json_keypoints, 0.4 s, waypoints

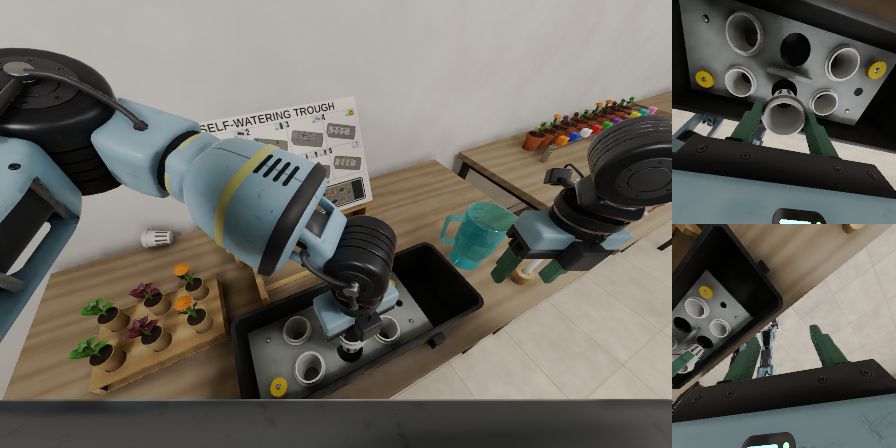R 350 -303 1073, 1 0 -100, 0 -100 0, 69. L 295 -28 985, 0 0 -100, 44 -90 0, 56. Base. Head 0 46. Camera 134 0 1412, 70 0 -72, 0 -100 0
{"right": {"points": [349.1, -303.1, 1193.0, 349.9, -258.4, 1073.0, 349.7, -347.6, 1072.9]}, "left": {"points": [295.2, -28.0, 1105.4, 311.9, -62.4, 985.4, 278.3, 6.2, 985.4]}, "base": [0.0, 0.0, 0.000], "head": [-0.001, 0.799]}

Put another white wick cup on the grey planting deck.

{"right": {"points": [349.0, -303.4, 1192.6, 349.7, -258.6, 1072.7, 349.5, -347.8, 1072.6]}, "left": {"points": [295.9, -26.9, 1083.8, 310.0, -56.8, 963.7, 281.2, 3.3, 963.9]}, "base": [0.1, -0.1, 0.000]}
